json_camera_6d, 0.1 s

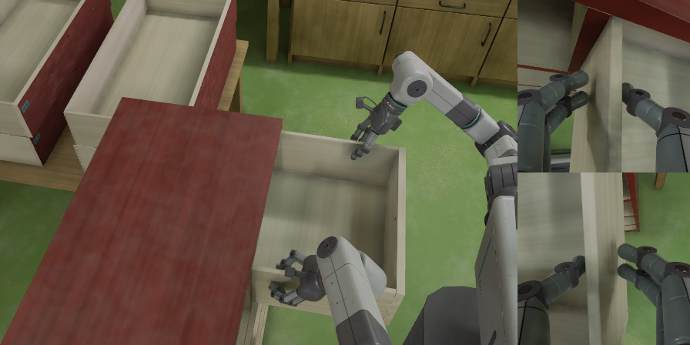R 256 -60 1390, -47 67 57, 16 -57 81, 29, tips 0 -24 145, 12 22 147, -12 22 147. L 47 230 1157, -60 15 79, 17 -93 31, 28, tips 0 22 146, 12 -23 147, -12 -23 147. Camera 2077, 1 -62 -78
{"right": {"position": [0.256, -0.060, 1.390], "rotation": [-0.865, -0.476, -0.161, 0.164, -0.570, 0.805], "gripper": 0.029, "thumb": [0.000, -0.024, 0.145], "index": [0.012, 0.022, 0.147], "middle": [-0.012, 0.022, 0.147]}, "left": {"position": [0.047, 0.230, 1.157], "rotation": [-0.784, -0.321, -0.531, 0.172, -0.935, 0.311], "gripper": 0.028, "thumb": [0.000, 0.022, 0.146], "index": [0.012, -0.023, 0.147], "middle": [-0.012, -0.023, 0.147]}}

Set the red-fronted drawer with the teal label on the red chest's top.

{"right": {"position": [0.257, -0.061, 1.390], "rotation": [-0.864, -0.477, -0.161, 0.165, -0.570, 0.805], "gripper": 0.019, "thumb": [0.000, -0.019, 0.145], "index": [0.012, 0.016, 0.147], "middle": [-0.012, 0.016, 0.147]}, "left": {"position": [0.048, 0.230, 1.157], "rotation": [-0.783, -0.321, -0.532, 0.171, -0.935, 0.312], "gripper": 0.018, "thumb": [0.000, 0.016, 0.146], "index": [0.012, -0.018, 0.147], "middle": [-0.012, -0.018, 0.147]}}
